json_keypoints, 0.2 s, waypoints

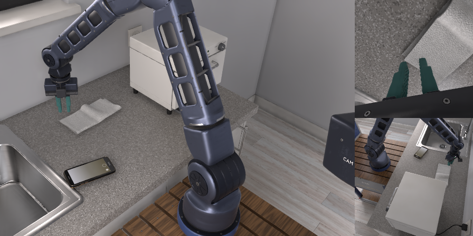R 781 6 65, 0 1 -100, -59 -81 -1, 19. Camera -256 597 934, 50 -61 -61, -74 -67 7
{"arm": {"points": [780.2, 4.3, 184.8, 792.3, 21.8, 65.1, 769.0, -9.9, 64.6]}}

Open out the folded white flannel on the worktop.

{"arm": {"points": [785.4, 26.8, 161.1, 798.4, 42.2, 41.2, 773.4, 11.9, 41.0]}}
